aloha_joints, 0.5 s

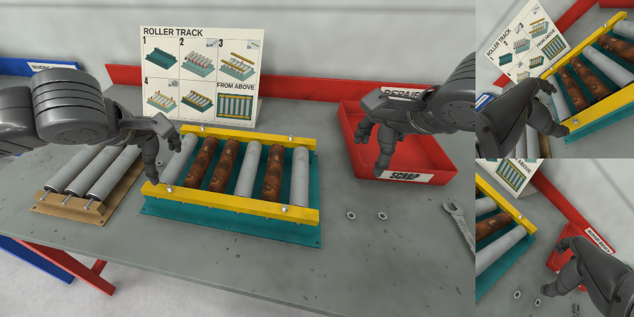R joints 93 47 -67 111 63 -87 52, 540 -173 132, -1 0 -100, 99 13 -1, 80, tips 15 -1 124, 23 93 125, 6 94 125, -10 40 66, -21 39 59. L joints 119 68 -96 131 70 -78 64, 450 246 126, 1 1 -100, -100 2 -1, 82, tips 15 2 125, 23 -93 126, 6 -97 125, -10 -40 67, -21 -39 60. Torso joints 183. Base. Camera 161 18 459, 69 16 -71, 20 -98 -3
[2.080, 1.193, -1.668, 2.287, 1.229, -1.356, 1.118, 0.85, 0.015, 0.002, 0.125, 0.023, -0.093, 0.126, 0.006, -0.097, 0.125, -0.010, -0.040, 0.067, -0.021, -0.039, 0.060, 1.630, 0.813, -1.167, 1.935, 1.098, -1.524, 0.913, 0.83, 0.015, -0.001, 0.124, 0.023, 0.093, 0.125, 0.006, 0.094, 0.125, -0.010, 0.040, 0.066, -0.021, 0.039, 0.059, 0.183, 0.000, 0.000, 0.000]

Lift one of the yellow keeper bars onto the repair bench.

[2.138, 0.919, -1.714, 2.350, 1.221, -1.427, 1.442, 0.64, 0.015, -0.008, 0.125, 0.023, -0.085, 0.126, 0.006, -0.085, 0.125, -0.010, -0.040, 0.067, -0.021, -0.039, 0.060, 1.684, 0.638, -1.205, 1.786, 1.019, -1.607, 1.036, 0.55, 0.015, 0.014, 0.124, 0.023, 0.080, 0.125, 0.006, 0.081, 0.125, -0.010, 0.040, 0.066, -0.021, 0.039, 0.059, 0.181, 0.000, 0.000, 0.000]
